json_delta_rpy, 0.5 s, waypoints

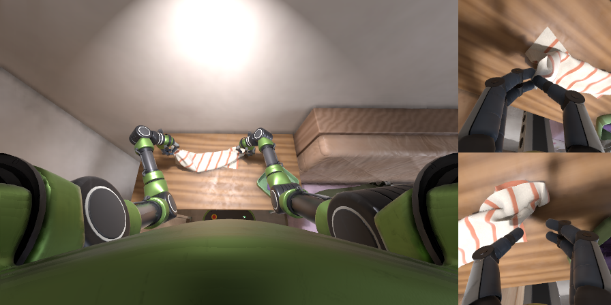R 512 -102 876, 0 0 -100, -15 -99 0, 36, tips 0 -27 146, 12 26 147, -12 26 147. L 480 329 966, 0 0 -100, 38 -92 0, 0, tips 0 6 142, 12 -7 144, -12 -7 144. Base. Head 0 66. Camera 94 1 1820, 40 0 -91, 0 -100 0

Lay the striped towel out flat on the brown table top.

{"right": {"position": {"x": -58.7, "y": 58.2, "z": -11.0}, "rotation": {"roll": 0.1, "pitch": 0.1, "yaw": 2.1}, "thumb": {"thumb_x": 0.0, "thumb_y": -0.1, "thumb_z": 0.0}, "index": {"index_x": 0.0, "index_y": -1.0, "index_z": 0.0}, "middle": {"middle_x": 0.0, "middle_y": -1.0, "middle_z": 0.0}}, "left": {"position": {"x": 0.0, "y": 0.1, "z": 0.0}, "thumb": {"thumb_x": 0.0, "thumb_y": -15.0, "thumb_z": -8.3}, "index": {"index_x": 0.0, "index_y": 12.8, "index_z": -6.1}, "middle": {"middle_x": 0.0, "middle_y": 11.6, "middle_z": -5.2}}, "head": {"pan": 0.1, "tilt": 0.0}}
